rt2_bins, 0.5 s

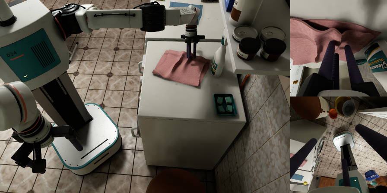R 591 -97 1212, 0 0 -100, 41 -91 0, 116. L 382 750 888, 36 -26 -89, 59 81 0, 32. Camera 951 -16 1789, -48 33 -81, 64 77 -5

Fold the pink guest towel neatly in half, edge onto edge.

0 128 128 128 128 128 128 0 121 134 121 91 180 120 212
